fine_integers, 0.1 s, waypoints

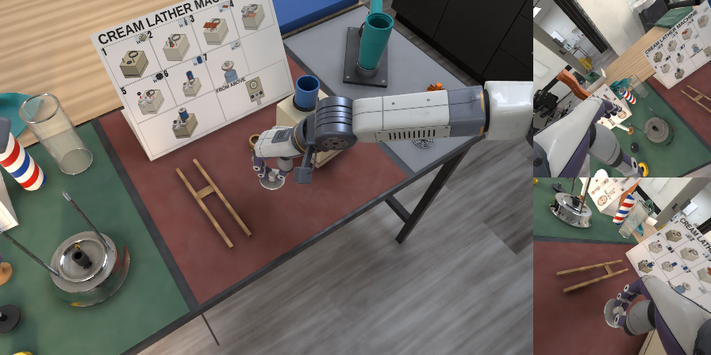R 609 -178 88, 0 0 -100, 83 56 0, 10, tips 16 34 125, 24 59 125, 7 59 126, -10 41 58, -21 40 53. L 564 233 409, 0 0 -100, -100 0 0, 96, tips 15 12 123, 21 -106 124, 4 -106 125, -13 -107 122, -28 -104 102. Camera 227 82 794, 45 -29 -84, -54 -84 0
60898,-17832,8771,14701,27713,-30,979,1551,3384,12471,2388,5852,12525,676,5875,12603,-966,4103,5800,-2125,4027,5281,56372,23328,40877,22218,-22196,5,9600,1502,1197,12309,2112,-10565,12424,397,-10618,12530,-1256,-10691,12154,-2816,-10436,10223

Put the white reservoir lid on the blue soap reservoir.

63226,-20859,16513,14698,27735,-41,0,1551,4883,11971,2237,5159,12265,570,4999,12253,-1064,4233,5611,-2125,4123,5130,56402,23326,40841,22221,-22197,9,9600,1502,1196,12309,2112,-10563,12425,397,-10617,12531,-1256,-10692,12153,-2816,-10435,10223
